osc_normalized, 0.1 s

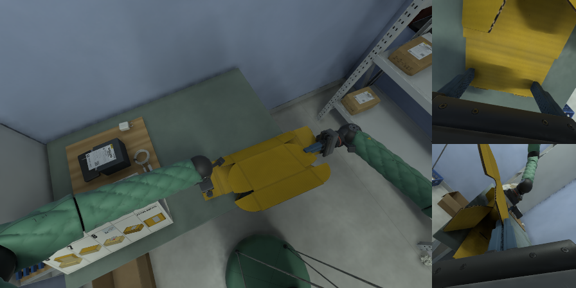R 508 -315 884, 6 100 1, 42 -4 91, 2. L 590 113 815, 0 -1 -100, -100 6 0, 109. Base. Camera 393 127 1655, 37 -14 -92, -43 -90 -3

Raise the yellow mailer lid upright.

[-0.003, 0.000, -0.007, 0.000, 0.000, 0.000, 0.99, 0.000, 0.000, 0.000, 0.000, 0.000, 0.000, -0.98, 0.000, 0.000, 0.000]
